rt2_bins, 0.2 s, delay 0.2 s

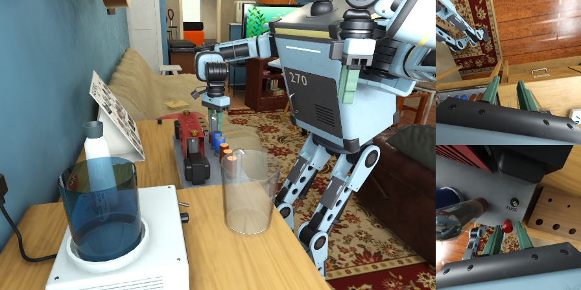R 394 -167 97, 0 0 -100, 28 -96 0, 30. L 331 361 333, 0 0 -100, 57 82 0, 38. Base. Camera 869 819 496, -41 -82 -40, -90 44 1

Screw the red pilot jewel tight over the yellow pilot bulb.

0 128 128 128 129 129 219 185 128 128 128 128 128 128 167 128 128 128
